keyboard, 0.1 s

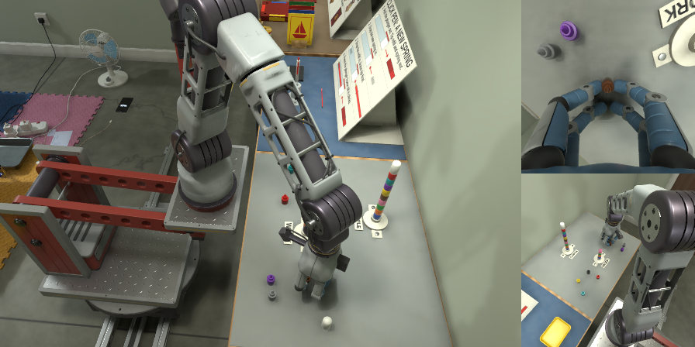R 117 754 377, 0 100 0, 50 0 86, 13, tips 18 -14 146, 18 15 146, -18 10 144, -18 -10 144. Camera 771, 0 74 68, 100 0 0

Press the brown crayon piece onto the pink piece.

> x13 index 0 -1 0 middle 0 -1 0 ring 0 1 0
